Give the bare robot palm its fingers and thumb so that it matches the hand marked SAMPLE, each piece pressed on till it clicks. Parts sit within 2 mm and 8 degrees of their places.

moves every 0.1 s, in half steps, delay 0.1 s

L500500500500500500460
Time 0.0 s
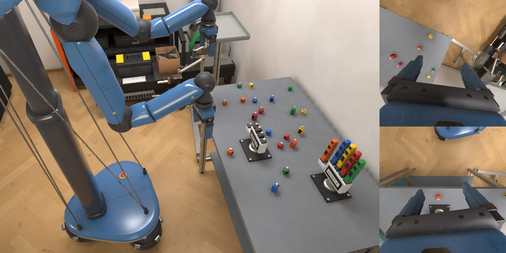C545 R511697437500600500461500592094e438664418 L520673550500600500461500592094e446637530

R485502498 L490506501500500500460
R464504495 L474518505500500500460
R431508489 L451534509500494500500
R401512485 L426548511499486498460
R382514483 L410556513501482498471
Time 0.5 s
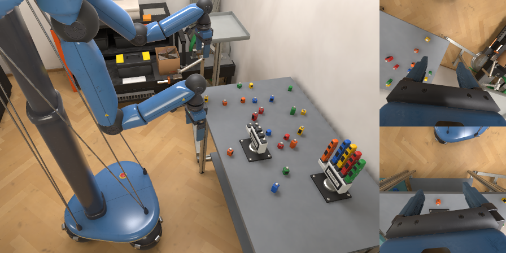C545 R497700435500600500461500592094e423665414 L510681552500600500456500590057e436646530

R380514484 L406556512502478499500
R382514483 L406556512500476500500
R384516485 L408554512500476500500
R393516485 L416548512502480499500
R406512488 L428540511502486499500
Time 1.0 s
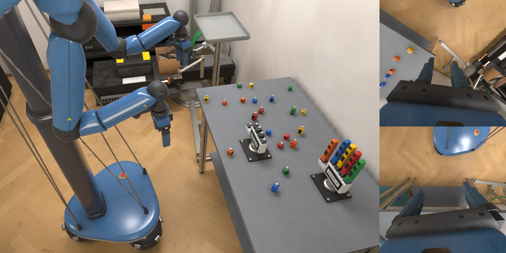C545 R465704431500600500461500592094e392657401 L485696555502600501439500579042e412659526

R430508492 L448528507500490500500
R455504495 L468518504500494500500
R479502497 L484510502
hold
hold
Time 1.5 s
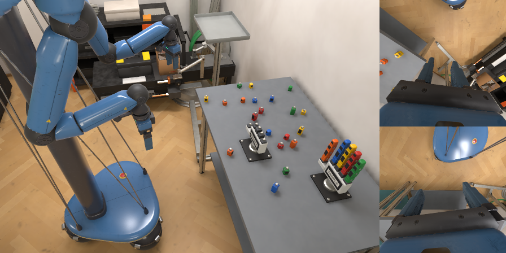C545 R453705429500600500461500592094e383651392 L476700556502600502435500576042e404661524

R500500500
hold
B502500497
B506501489
B512502478
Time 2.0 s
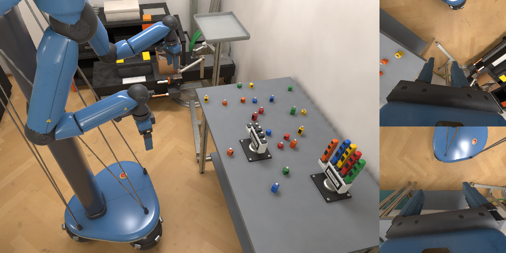C545 R454705429500600500462500593094e383651393 L478700555502600502436500577042e406661524

B519503467
B525503457
B529503449
B533503442
B536503436
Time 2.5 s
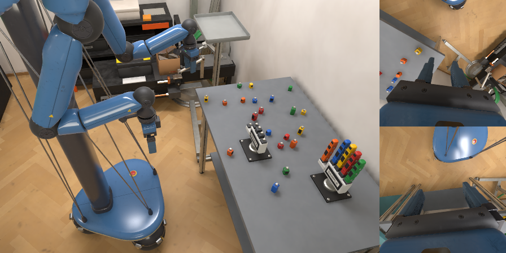C545 R461705424500600500479500598094e385651401 L507700545502600501450500587042e431661526

B538504431
B539504429
B539504429
B539503431
B538503434
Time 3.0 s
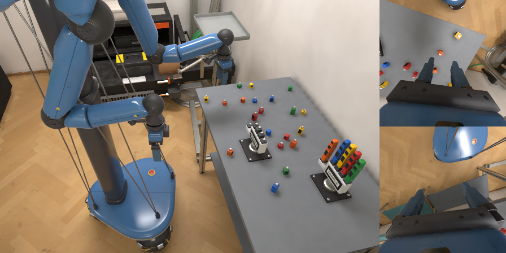C545 R469705414500600500506500600094e390651412 L546700518502600500475500597042e467661520

B535503438
B530504445
B526503453
B521502462
B515502472
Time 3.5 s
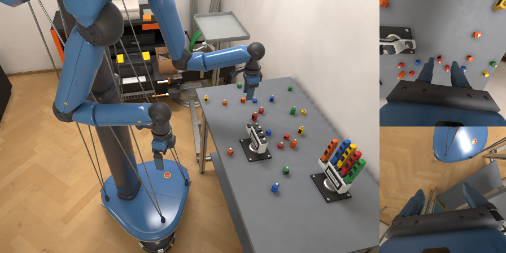C545 R474705405500600500526500597094e395651419 L570701491502600500495500600042e493661509

B509502484
B503501494
hold
hold
hold
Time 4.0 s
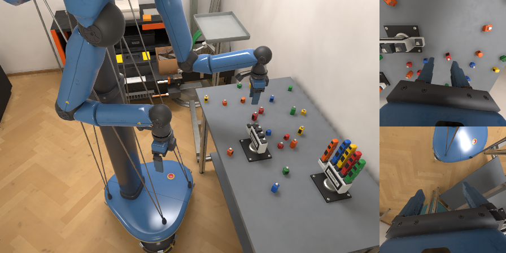C545 R474705404500600500529500596094e396651420 L572700487503600500498500600042e496661508

hold
hold
L491510513500498500500
L477520531500494500500
L460534552501488502500
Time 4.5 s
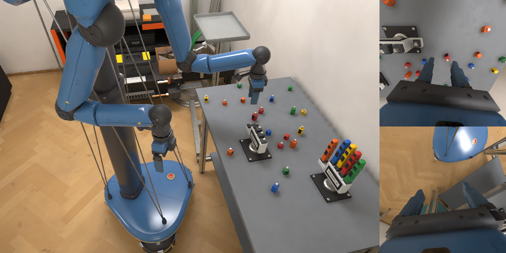C545 R474705404500600500529500596094e396651420 L570703490502600500496500600042e493662509

L448544570501484502500
L444548577500480500500
L444550579500478500500
L446550578501478502500
L449548573501480502500
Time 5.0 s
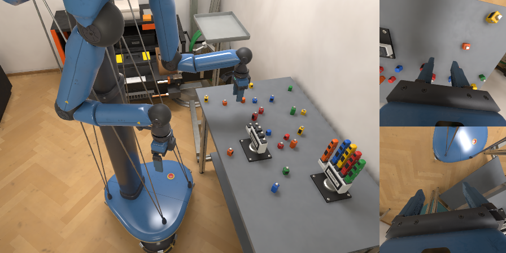C545 R474705404500600500529500596094e396651421 L555716511501600500477500597042e475665514

L455542566501484502500
L462536553501488502500
L475524538
L487514522502498499500
L494506510
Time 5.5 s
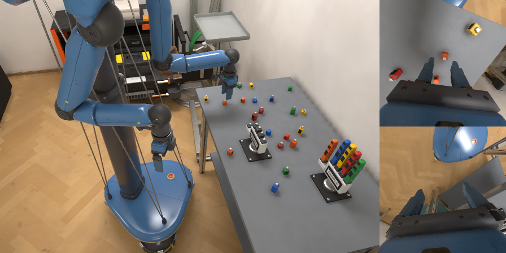C545 R474705404500600500529500596094e396651420 L546725524500600500468500595042e467664513

hold
hold
hold
hold
L500520500
L502542499
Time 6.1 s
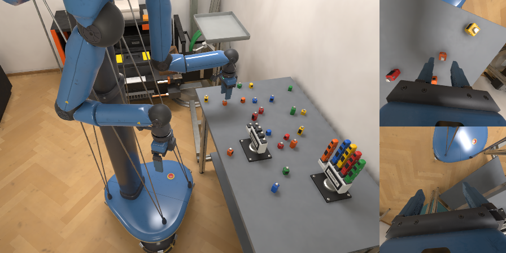C545 R474705404500600500529500596094e396651420 L546727524500600500468500595042e467664513

L502554499498502501500
L500554500498502501490
L498540501500500500500
L500522500
L500510500
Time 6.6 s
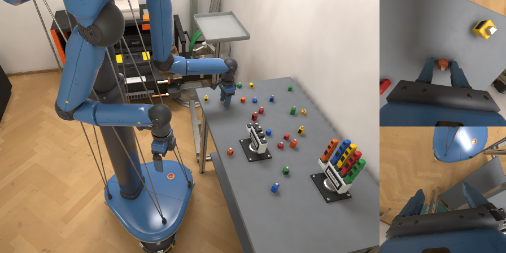C545 R474705404500600500529500596094e396651420 L547738524500600500469500595032e469665513

hold
hold
L500498500500500500468
hold
hold
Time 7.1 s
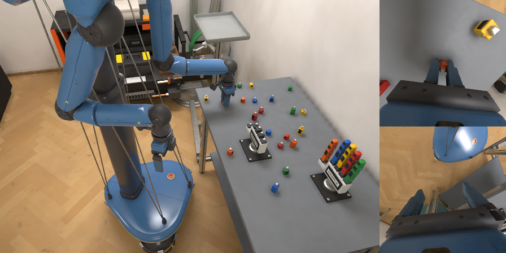C545 R474705404500600500529500596094e396651420 L547739524500600500469500595021e469665513

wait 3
L502478491500492500500
L507454480500480500500
L516434459500462500500
L524422436500444500500
L531434415500430500500
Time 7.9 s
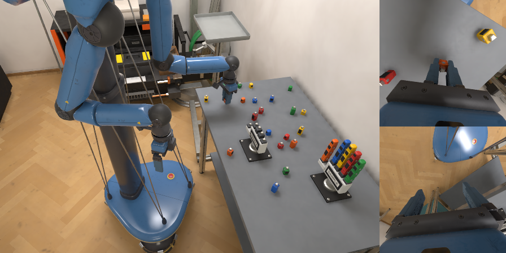C545 R474705404500600500529500596094e396651420 L549727518500600500448500586021e470665514

L538454401498422501500
L542470394498418501500
L543480389498416501500
L543484387498416501500
L541486390498422501500
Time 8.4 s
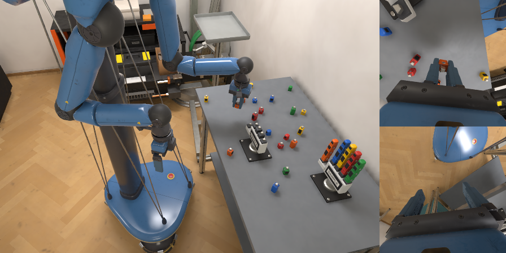C545 R474705404500600500529500596094e396651420 L560717490500600501404500527021e485664510

L538486401498438501500
L532488417498454501500
L523494444499472498500
L514496467499484498500
L506498484
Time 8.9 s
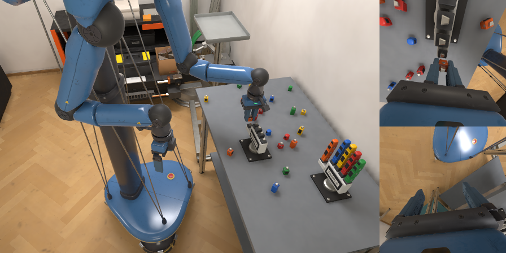C545 R474705404500600500529500596094e396651420 L568715468500600501402500481021e497661502

hold
hold
hold
hold
L501508498
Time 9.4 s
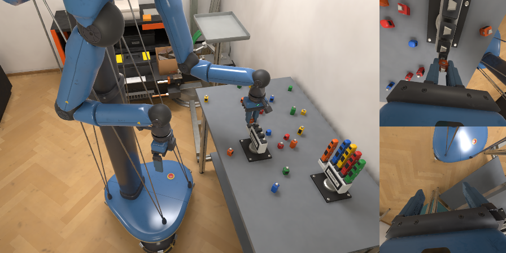C545 R474705404500600500529500596094e396651420 L568714467500600500402500480021e497661502

L501516496
L501516498
L502514499
L499508502
L497502503
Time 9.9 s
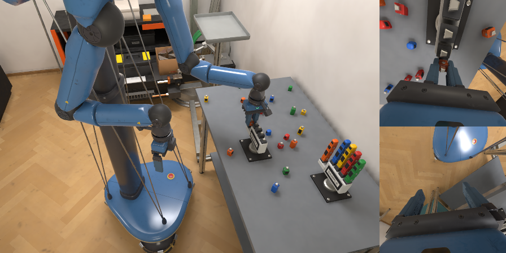C545 R474705404500600500529500596094e396651420 L569718466500600500402500480021e497661502

L496500499
L498502494
L499506496
L500510500
L500508500
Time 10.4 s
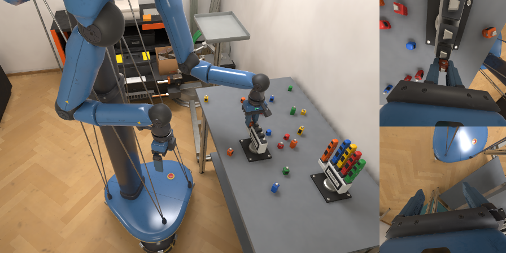C545 R474705404500600500529500596094e396651420 L569719466500600500402500480021e497661502

hold
hold
hold
L500514500
L500520500
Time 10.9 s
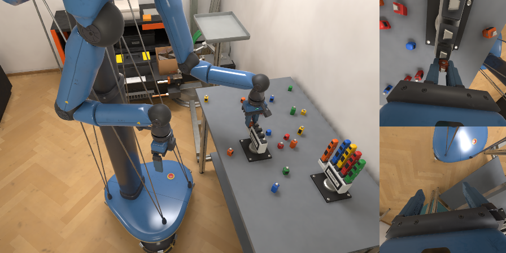C545 R474705404500600500529500596094e396651420 L569719466500600500402500480021e497660502

L500520500
hold
L500508500
L500496500
L499494498
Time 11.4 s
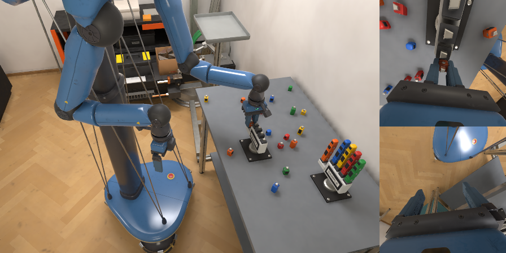C545 R474705404500600500529500596094e396652420 L569719466500600500402500480021e497661502

hold
hold
hold
L499494498500500500521
hold
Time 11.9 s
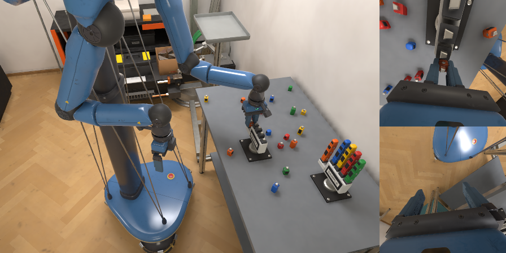C545 R474705404500600500529500596094e396651420 L569719466500600500402500479021e497661502

hold
hold
L497498505
L495488520
L494478541
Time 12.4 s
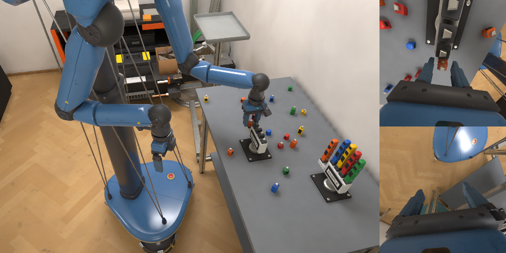C545 R474705404500600500529500596094e396651420 L568717467500600500402500480042e496661503

L497476573
L504480600
L517496611501502502500
L531512612501504502500
L541522609500506500500
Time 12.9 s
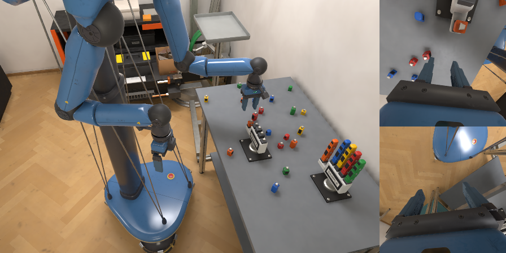C545 R474705404500600500529500596094e396651421 L571715494500600499402499481042e494662510

L547526608502508499500
L550528605502510499500
L549528601502510499500
L544526590502508499500
L536524575501506498500
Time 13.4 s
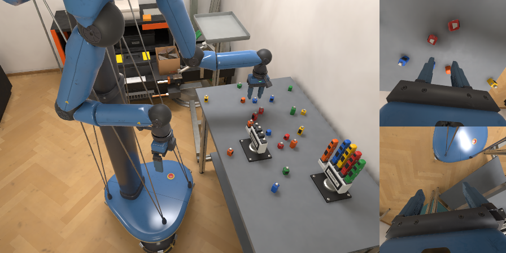C545 R474705404500600500529500596094e396651420 L584722521499600500401499489042e505659516

L526516551
L516510529
L508504514
hold
L500498500500500500500
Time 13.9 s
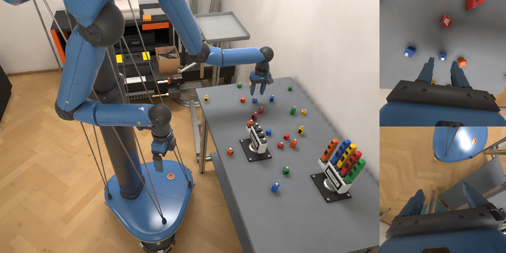C545 R474705404500600500529500596094e396651420 L588725529500600500400500490042e509657519

hold
L500500500
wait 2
L500520500500502500500
L500542500
L500554500500502500500
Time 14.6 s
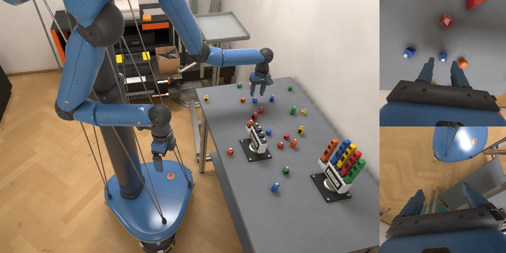C545 R474705404500600500529500596094e396651420 L588730529500600500400500491042e510657519

L502554499500502500490
L502540499
L500522500
hold
L498502501
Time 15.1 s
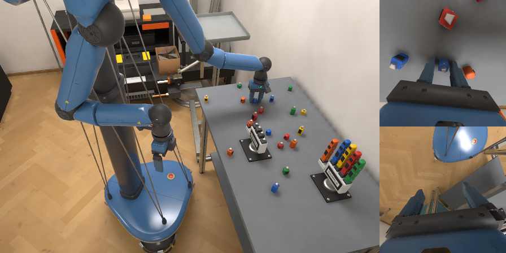C545 R474705404500600500529500596094e396651420 L588739529500600500400500492032e513655519

L498500501500500500468
hold
hold
hold
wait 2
L500480492500512500500
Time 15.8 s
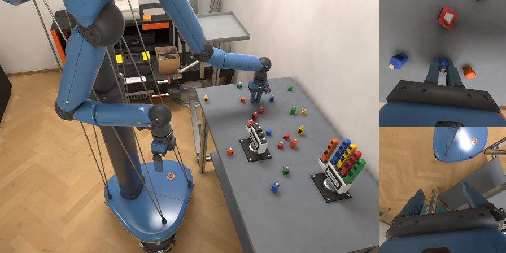C545 R474705404500600500529500596094e396651420 L588739529500600500400500492021e513655519

L499456480500528500500
L495438464500552500500
L491426449500574500500
L486432440500582500500
L486444438500586500500
